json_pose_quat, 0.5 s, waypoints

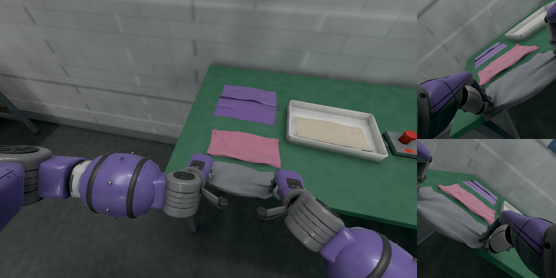R 408 -125 21, 16 0 -99, 99 0 16, 0, tips 14 48 122, 25 52 126, 4 34 118, -10 41 60. L 412 83 21, 16 0 -99, -99 0 -16, 0, tips 13 -41 125, 24 -46 124, 7 -50 126, -10 -40 61. Base. Head 12 50. Camera 140 16 540, 63 13 -77, 21 -98 0
{"right": {"position": [0.408, -0.125, 0.021], "rotation": [0.055, 0.705, 0.705, 0.056], "gripper": 0.000, "thumb": [0.014, 0.048, 0.122], "index": [0.025, 0.052, 0.126], "middle": [0.004, 0.034, 0.118], "ring": [-0.010, 0.041, 0.060]}, "left": {"position": [0.412, 0.083, 0.021], "rotation": [0.055, -0.705, 0.705, -0.055], "gripper": 0.000, "thumb": [0.013, -0.041, 0.125], "index": [0.024, -0.046, 0.124], "middle": [0.007, -0.050, 0.126], "ring": [-0.010, -0.040, 0.061]}, "base": [0.000, 0.000, 0.000], "head": [0.209, 0.874]}

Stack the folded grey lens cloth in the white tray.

{"right": {"position": [0.412, -0.125, 0.045], "rotation": [0.063, 0.704, 0.704, 0.063], "thumb": [0.022, 0.085, 0.098], "index": [0.016, 0.026, 0.113], "middle": [0.003, 0.028, 0.113], "ring": [-0.010, 0.042, 0.056]}, "left": {"position": [0.415, 0.083, 0.045], "rotation": [0.063, -0.704, 0.704, -0.061], "gripper": 0.001, "thumb": [0.022, -0.088, 0.096], "index": [0.016, -0.026, 0.113], "middle": [0.003, -0.027, 0.111], "ring": [-0.010, -0.042, 0.057]}}
